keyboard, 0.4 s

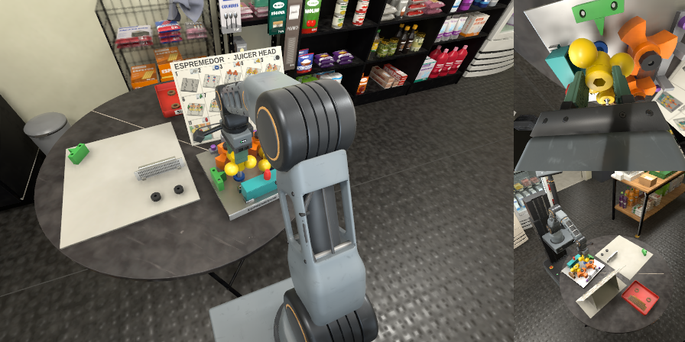R -58 522 528, 0 100 -1, -48 1 88, 40. Base. Head -20 49. Camera 665, 0 75 66, 100 0 0

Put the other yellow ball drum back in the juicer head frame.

> f16 s1 x39
